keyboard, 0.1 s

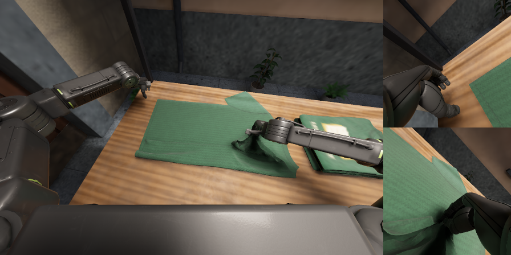R 291 520 309, 0 100 -1, 29 1 96, 0, tips 11 43 100, 18 46 105, 2 49 106, -10 42 103, -24 43 92. L -236 456 527, 0 100 4, 0 4 -100, 44, tips 12 -11 105, 18 -68 105, 3 -68 105, -10 -68 102, -24 -70 92. Base. Head 0 56. Camera 1363, 0 83 56, 100 0 0

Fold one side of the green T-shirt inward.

R> d1 w1 thumb -2 -15 8 index 0 10 4 middle 0 5 2 ring 0 5 0 little 0 4 0
